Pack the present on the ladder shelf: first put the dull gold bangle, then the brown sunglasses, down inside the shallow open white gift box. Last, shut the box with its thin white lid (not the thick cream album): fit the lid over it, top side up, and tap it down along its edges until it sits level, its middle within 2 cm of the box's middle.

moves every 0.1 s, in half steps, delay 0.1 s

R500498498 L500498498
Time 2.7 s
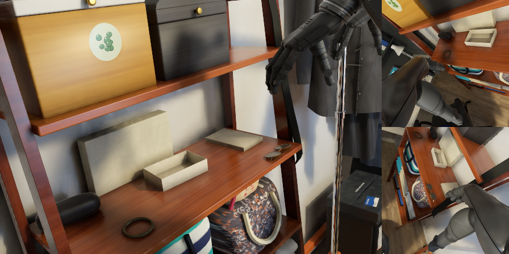C519 R614544487500600500400500502096t515488623i521606624m504606625r487607622l472604602e677525550 L554543422502600501600498500096t515512623i521394624m504394625r487393622l472396602e602550370

Lt507496501i500497499m500499500
Lt537474501i501491496m500491499r500496499
Lt558443487i503475486m500478495r499487495l497496497
Lt550418467i505470479m500461483r497472485l494491493
Lt510412453i505470475m500465479r496469480l490484486
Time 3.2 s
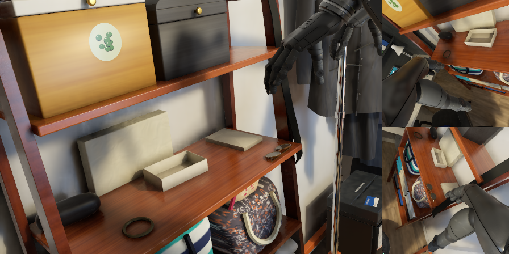C519 R614544487500600500400500502096t515488623i521606624m504606625r487607622l472604602e676525550 L554543421502600501600498500089t552489624i522385620m504384624r487388620l471395602e602550371

Lt486438464i503484485m500478483r496479484l491484485
Lt480468480i501495495m500491491l494492492
Lt488490495i501499498m500499499r499498498
Lt495502505i501509508m500523517r500511509l499501500
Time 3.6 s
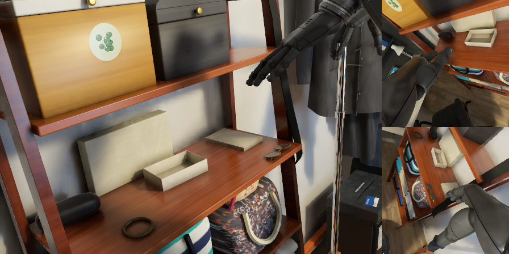C519 R614544487500600500400500502096t515488623i521606624m504606625r487607622l472604602e676525550 L554543422502600501600498500033t563401577i527358600m504348603r483358601l462381590e602550371

Lt492511513i502516513m501581519r503558521l502525513
Lt485517516i502523517m501607480r507598494l511566504
Lt477519512i502518512m501582443r507588452l517577471
Lm501533444r505545439l512551450
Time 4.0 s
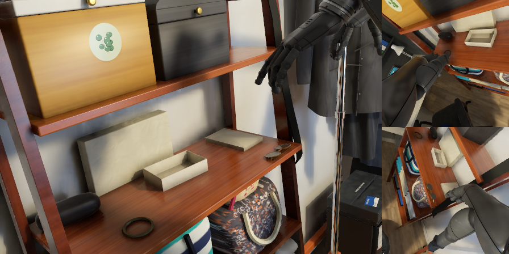C519 R614544487500600500400500502096t515488623i521606624m504606625r487607622l472604602e676525550 L554543422502600501600498500000t547412592i529378615m505447607r486440612l470431604e602550371

Lt489504499i500509504r501508462l507515460
Lt497503501m500499493l502499484
L500500500t500502501r500500497l501499495
L490510505500502502500e500502496
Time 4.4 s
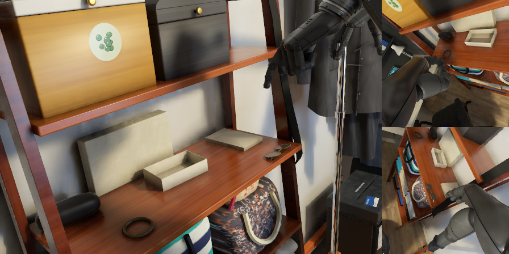C519 R614544487500600500400500502096t515488623i521606624m504606625r487607622l472604602e676525550 L554543422502600501600498500000t532420594i529389621m505460565r490463560l478463556e602550371

L473526515500502504500t500501500m500500499e503502490
L454544526503504506500e499506490
L439558536503506508500e488518501
R500500500 L434566542503506510500e479534508
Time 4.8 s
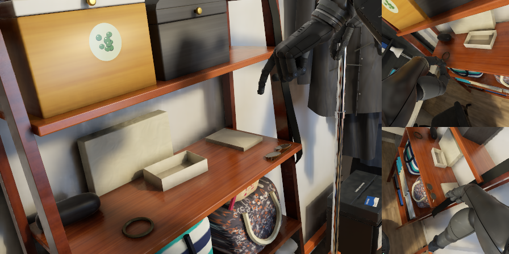C519 R614544487500600500400500502096t515488623i521606624m504606625r487607622l472604602e677525550 L548549425499600502600501498000t533422594i529390621m505460564r490463559l478463554e601551370

L432572545503504510500
L432568547503504510500
L434568546501504508500
L434568548501504508500
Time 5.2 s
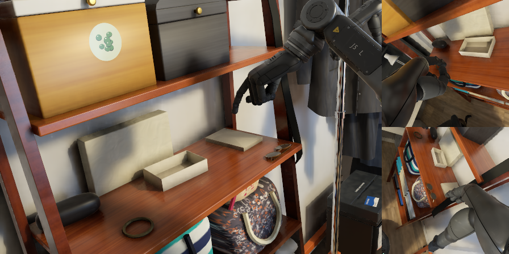C519 R614544487500600500400500502096t515488623i521606624m504606625r487607622l472604602e677526550 L534563435493600503600507495000t533422594i529390621m505460564r490463559l478463554e596559374

L436570548501504508500
L436570550501502508500
L437568554501502508500
L437564554501502506500
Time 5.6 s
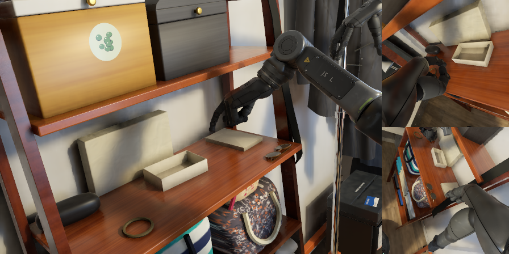C519 R614544487500600500400500502096t515488623i521606624m504606625r487607622l472604602e677526550 L522576443489599504599511492000t533422594i529390621m505460564r490463559l478463554e592565381

L437564554501502506500
L438562550e493524573
L440562550498500504500e502514580
L453556539e506508566
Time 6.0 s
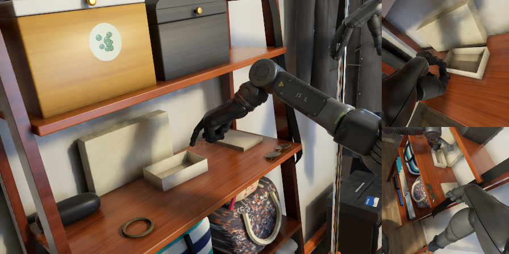C519 R614544487500600500400500502096t515488623i521606624m504606625r487607622l472604602e677525550 L507591456486599504599514491000t533422594i529390621m505460564r490463559l478463554e590572399

L474552525498500504500e500516538
L491534507e497518506
L498516498
hold
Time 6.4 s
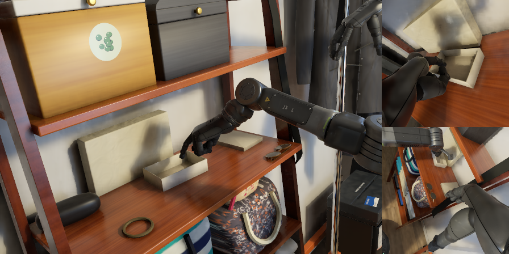C519 R614544487500600500400500502096t515488623i521606624m504606625r487607622l472604602e676525550 L502600461485599502598515491000t533422594i529390621m505460564r490463559l478463554e590574404

L502496498
hold
hold
hold
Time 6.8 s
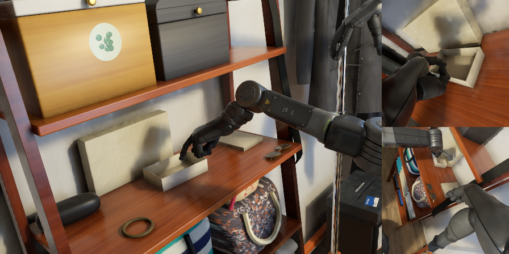C519 R614544487500600500400500502096t515488623i521606624m504606625r487607622l472604602e676526550 L502601461485599502598516491000t533422594i529390621m505460564r490463559l478463554e590575404

L504496496
hold
hold
L502496496
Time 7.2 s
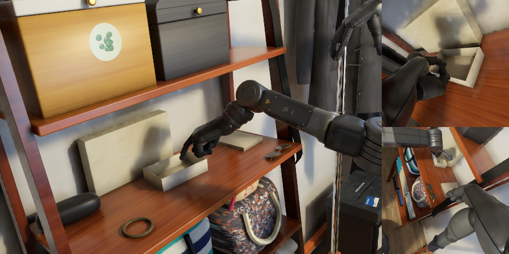C519 R614544487500600500400500502096t515488623i521606624m504606625r487607622l472604602e676526550 L502601460484599502598516491000t533422594i529390621m505460564r490463559l478463554e589575403

hold
hold
L504516500500500496500
L506534499501498494500
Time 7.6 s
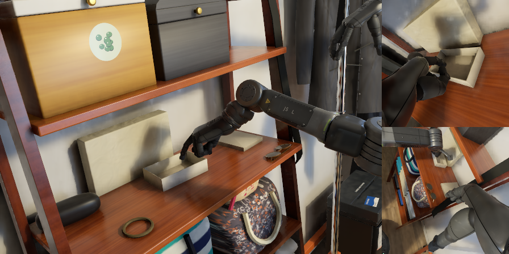C519 R614544487500600500400500502096t515488623i521606624m504606625r487607622l472604602e676526550 L502600460485599502598516491000t533422594i529390621m505460564r490463559l478463554e589575403

L514540499501498494500
L521528492500500496500
L537514486
L548502481500500498500
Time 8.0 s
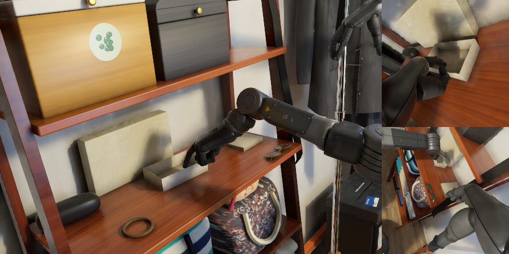C519 R614544487500600500400500502096t515488623i521606624m504606625r487607622l472604602e676526550 L505607460488599502599512492000t533422594i529390621m505460564r490463559l478463554e588578400

L560496478500500498500
L566494476500500496500
L570496477e504490441
L570496479500500496500e507486447
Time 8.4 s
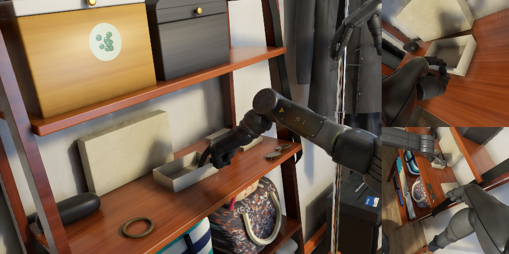C519 R614544487500600500400500502096t515488623i521606624m504606625r487607622l472604602e677526550 L517608456489599502599511492000t533422594i529390621m505460564r490463559l478463554e588578385

L568496479500500496500
L564496480499500494500
L553494483
L543496486
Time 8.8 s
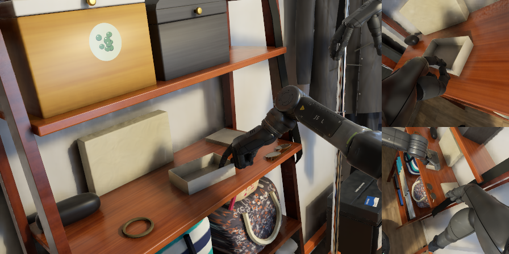C519 R614544487500600500400500502096t515488623i521606624m504606625r487607622l472604602e676526550 L530607452491600502599509492000t533422594i529390621m505460564r490463559l478463554e590576376

L535498489
L529496491500500498500
L514486495
L500474498500500502500
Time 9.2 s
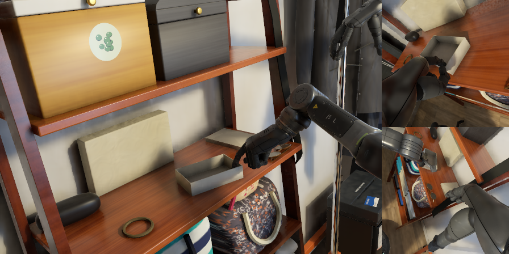C519 R614544487500600500400500502096t515488623i521606624m504606625r487607622l472604602e676526550 L537607450492600502599508492000t533422594i529390621m505460564r490463559l478463554e590576373

L492462501501500506500
L492460501501500508500
L496470500
L498486498
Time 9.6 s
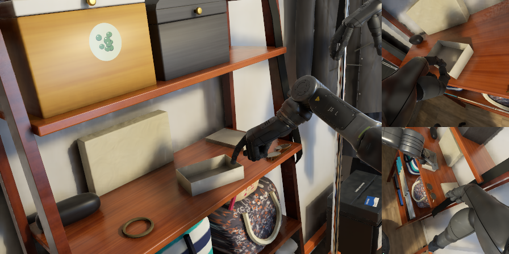C519 R614544487500600500400500502096t515488623i521606624m504606625r487607622l472604602e676526550 L535600451489599502599512492000t533422594i529390621m505460564r490463559l478463554e591573374

hold
hold
hold
hold
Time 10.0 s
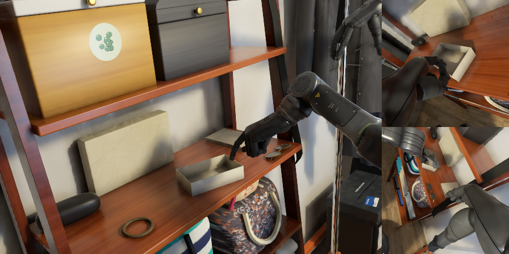C519 R614544487500600500400500502096t515488623i521606624m504606625r487607622l472604602e676526550 L535599451488599502599512492000t533422594i529390621m505460564r490463559l478463554e591573374

hold
L502500498
hold
L500500498
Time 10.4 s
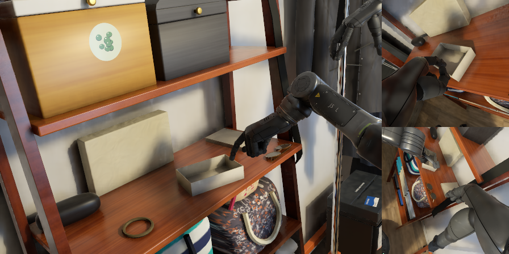C519 R614544487500600500400500502096t515488623i521606624m504606625r487607622l472604602e676526550 L535599451488599502599512492000t533422594i529390621m505460564r490463559l478463554e591573374

hold
hold
hold
L487494487501498508500
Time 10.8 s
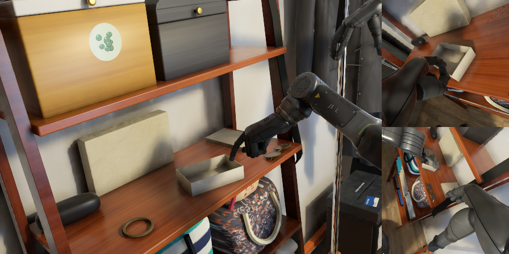C519 R614544487500600500400500502096t515488623i521606624m504606625r487607622l472604602e676526550 L535600451488599502599512492000t533422594i529390621m505460564r490463559l478463554e591573374

L469492475501496514500
L446498457501494514500e506502475
L431508446503492512500
L420512437503490510500
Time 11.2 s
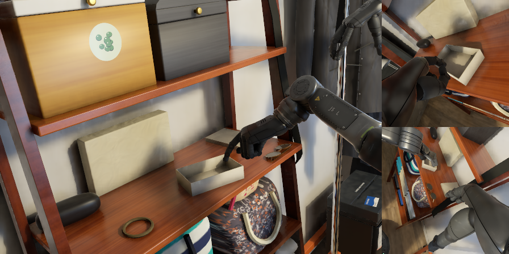C519 R614544487500600500400500502096t515488623i521606624m504606625r487607622l472604602e677525550 L527599445481598502598519495000t533422594i529390621m505460564r490463559l478463554e592574371

L416516438501488510500
L414512438499488510500
L414512442499488510500
L412512440501488510500e495514509
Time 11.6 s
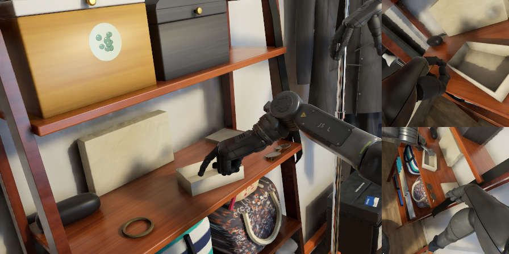C519 R614544487500600500400500502096t515488623i521606624m504606625r487607622l472604602e677525550 L512602434475597501597525502000t533422594i529390621m505460564r490463559l478463554e591577369

L414512440501490510500e493512513
L412512438499490510500e494510521
L414512440499490510500
L418514443499490512500
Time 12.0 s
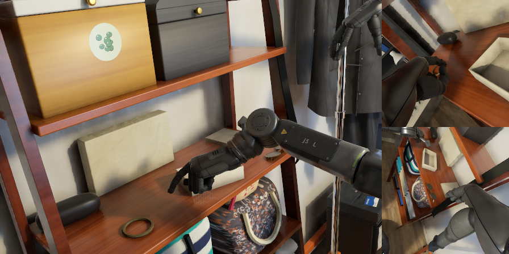C519 R614544487500600500400500502096t515488623i521606624m504606625r487607622l472604602e676526550 L494605422470595499595530509000t533422594i529390621m505460564r490463559l478463554e590580372

L427524449499490512500
L446528463499492514500
L466530479499494514500
L485520491499498510500
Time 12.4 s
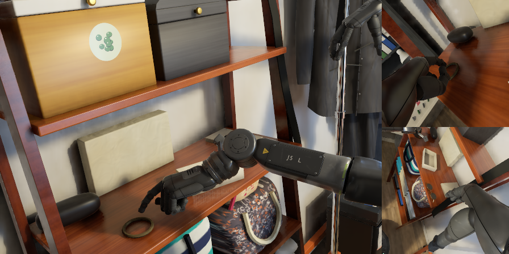C519 R613544487500600500400500502096t515488623i521606624m504606625r487607622l472604602e677525550 L478610411462592496591538515000t533422594i529390621m505460564r490463559l478463554e588585379

hold
hold
hold
L502498500
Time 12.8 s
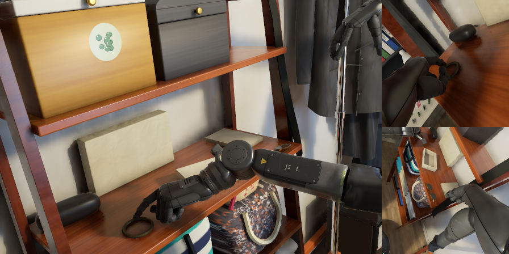C519 R614544487500600500400500502096t515488623i521606624m504606625r487607622l472604602e677525550 L477612410459591495590541515000t533422594i529390621m505460564r490463559l478463554e588586380

L504506498
L507522493500498500500
L516528497500498496500
L529518505499500492500
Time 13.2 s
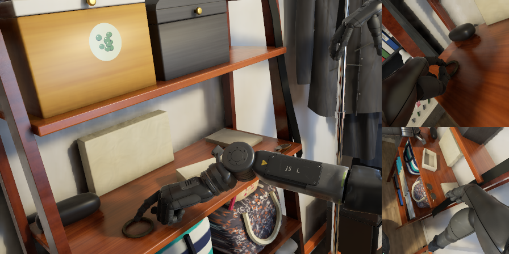C519 R614544487500600500400500502096t515488623i521606624m504606625r487607622l472604602e677525550 L477615410460591495590541516000t533422594i529390621m505460564r490463559l478463554e588588378

L542500516503500486500
L553488525504500482500
L559484531504500478500e503474492
L561484530504500476500
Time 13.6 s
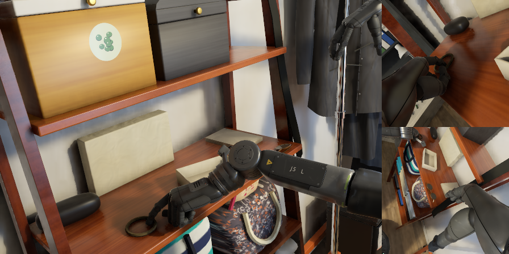C519 R614544487500600500400500502096t515488623i521606624m504606625r487607622l472604602e677525550 L486616414469595497594531517000t533422594i529390621m505460564r490463559l478463554e589586374

L561484528504500476500
L559486529504500476500
L557484529504500476500
L553484529504500478500
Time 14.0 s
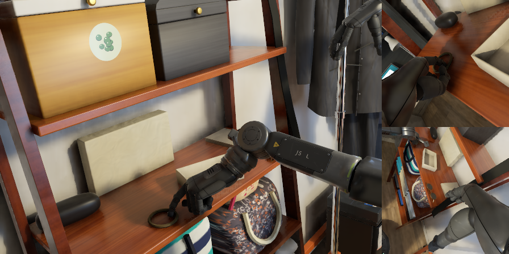C519 R614544487500600500400500502096t515488623i521606624m504606625r487607622l472604602e677525550 L497614419483599499597517517000t533422594i529390621m505460564r490463559l478463554e589583374

L544486524502500482500
L534488519501500486500
L527490513501500488500
L523492510503500490500
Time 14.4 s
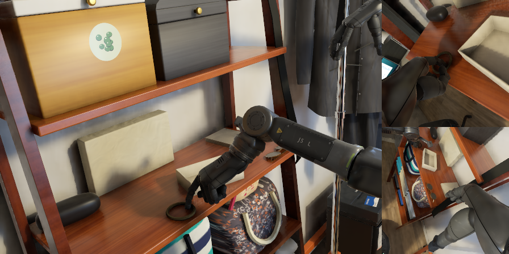C519 R614544487500600500400500502096t515488623i521606624m504606625r487607622l472604602e677525550 L507611425497600500598503518000t533422594i529390621m505460564r490463559l478463554e589580376

L517490506501500492500
L504486502
L498476498
L494464497
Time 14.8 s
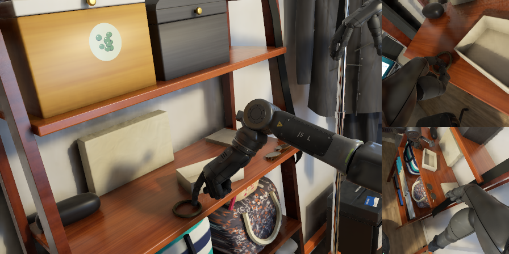C519 R614544487500600500400500502096t515488623i521606624m504606625r487607622l472604602e677525550 L509609426501600501598499518000t533422594i529390621m505460564r490463559l478463554e589578377

L496462496
hold
hold
hold
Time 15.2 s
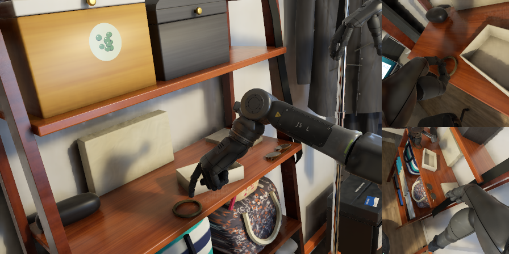C519 R614544487500600500400500502096t515488623i521606624m504606625r487607622l472604602e677525550 L508604426501600501598498518000t533422594i529390621m505460564r490463559l478463554e589576379

hold
Lt500507508i498501501m500500501
Lt497528525i493502502m500499503r500499501
Lt491556531i491503502m501499505l500500501
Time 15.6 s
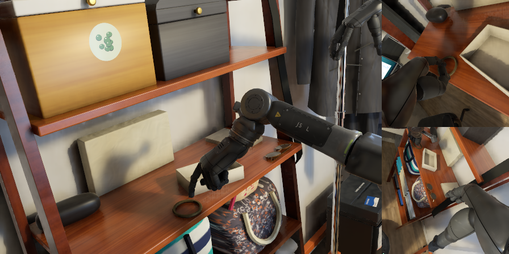C519 R614544487500600500400500502096t515488623i521606624m504606625r487607622l472604602e677525550 L508604426501600501598499518000t533423596i529390621m505460564r490463559l478463554e589576379

Lt488572522i492504502m501498508r500498505l501500502
Lt486561507i493503501r500499504l501499504
Lt490540497i495502500m500498505
Lt494519496i497501500r500500502
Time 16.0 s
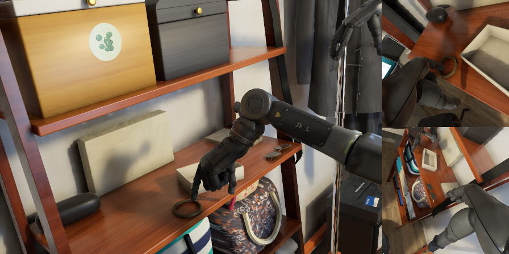C519 R614544487500600500400500502096t515488623i521606624m504606625r487607622l472604602e677525550 L508604426501600501598499518059t519500626i517394624m506458572r490461563l479462557e589576379

Lr500499501
Lr500499501l500499501
L500496498t500495501i500508502r500499502
L484498498502498500500t500489501i500514502
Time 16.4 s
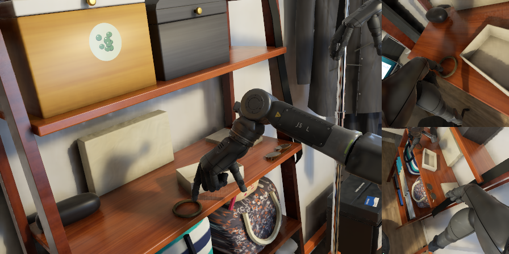C519 R614544487500600500400500502096t515488623i521606624m504606625r487607622l472604602e677525550 L508604426501600501598499518071t515512623i516395624m506457574r490460565l479461559e589576379

L464500497502494500500t500488501i500517497
L450506499500490500500t500489499i500512493
L444508499500488500500t500490493i500511486
L456516500t500488486i501511486
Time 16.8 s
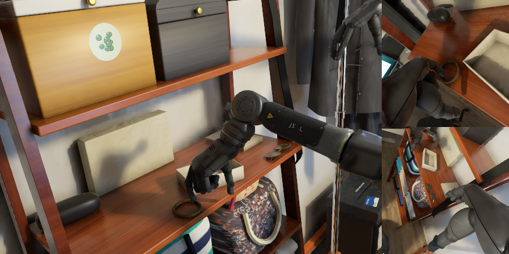C519 R614544487500600500400500502096t515488623i521606624m504606625r487607622l472604602e677525550 L501605426502600502597498522046t515497624i516415620m506457574r490460566l479461559e588576391

L476524500500496502500t501489484i501510490
L492520499t501491488i501510495
L498508496500498502500t501489494i500506499
L502498498t501490498i501505500
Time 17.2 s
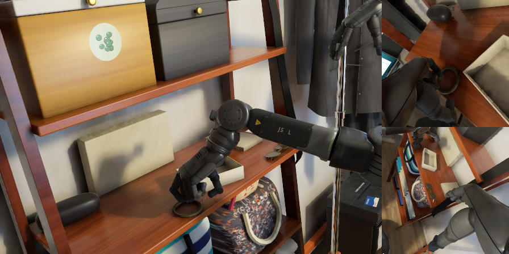C519 R614544487500600500400500502096t515488623i521606624m504606625r487607622l472604602e677525550 L496609426502600502597498525026t517483607i517428607m506457574r490460566l479461559e588577397

Lt500496499i500504500
hold
Lt500501500
Lt500498500
